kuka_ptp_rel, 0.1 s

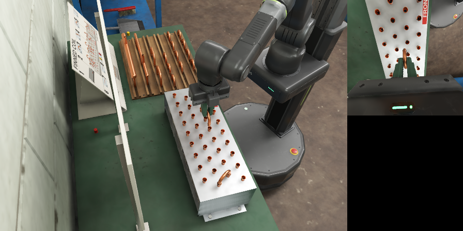R joints -18 39 71 1 73 -52, 597 112 201, -5 1 -100, -94 34 5, 9. Torso joints 456. Base. Camera 1034 532 926, -37 -50 -78, -81 58 1

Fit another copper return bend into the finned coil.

PTP_REL {A1 -1.47, A2 1.71, A3 -3.25, A4 -0.14, A5 1.14, A6 1.56}
GRIP(0.0)
